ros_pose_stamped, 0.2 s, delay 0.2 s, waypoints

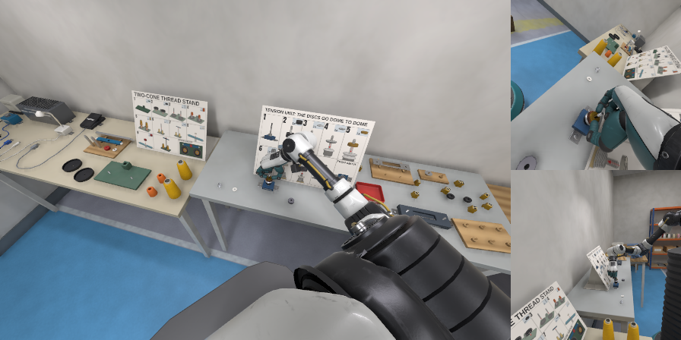R 435 -349 55, -4 3 -100, 67 74 0, 8, tips 18 31 106, 18 62 107, 6 45 64, -10 42 57, -21 41 52. Base. Head -32 50. Camera 57 -46 688, 54 -34 -77, -53 -85 0
pose: {position: {x: 0.4349, y: -0.3491, z: 0.0548}, orientation: {x: -0.361, y: -0.932, z: -0.006, w: 0.022}}
gripper: {position: 0.0081}
thumb: {thumb_x: 0.0176, thumb_y: 0.0305, thumb_z: 0.1062}
index: {index_x: 0.0179, index_y: 0.0623, index_z: 0.1069}
middle: {middle_x: 0.0063, middle_y: 0.0448, middle_z: 0.0643}
ring: {ring_x: -0.0097, ring_y: 0.0420, ring_z: 0.0571}
little: {little_x: -0.0213, little_y: 0.0414, little_z: 0.0523}
base: {forward: 0.0000, left: 0.0000, turn_left: 0.000}
head: {pan: -0.560, tilt: 0.873}

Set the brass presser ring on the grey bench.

pose: {position: {x: 0.4352, y: -0.3487, z: 0.0563}, orientation: {x: -0.360, y: -0.933, z: -0.012, w: 0.017}}
gripper: {position: 0.0000}
thumb: {thumb_x: 0.0176, thumb_y: 0.0342, thumb_z: 0.1043}
index: {index_x: 0.0188, index_y: 0.0589, index_z: 0.1051}
middle: {middle_x: 0.0063, middle_y: 0.0448, middle_z: 0.0642}
ring: {ring_x: -0.0098, ring_y: 0.0421, ring_z: 0.0570}
little: {little_x: -0.0208, little_y: 0.0404, little_z: 0.0532}
base: {forward: 0.0000, left: 0.0000, turn_left: 0.001}
head: {pan: -0.556, tilt: 0.870}
